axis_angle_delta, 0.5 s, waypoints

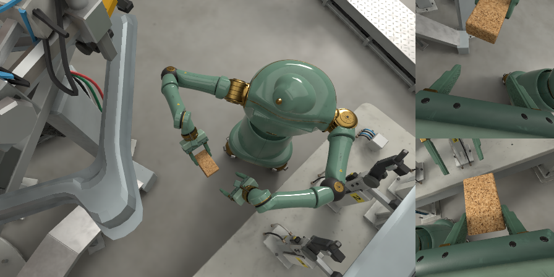R 485 -288 291, 39 54 -74, 81 -58 1, 61. L 546 -140 274, -29 -63 -72, -91 42 -1, 90. Camera 797 -168 1411, -34 -11 -93, -32 95 1

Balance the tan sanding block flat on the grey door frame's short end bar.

right position: 1.3 -5.4 8.9; rotation: -0.17 0.15 -0.97 21.1; gripper: 5.1
left position: 0.4 0.5 0.5; rotation: 0.92 -0.39 0.00 0.7
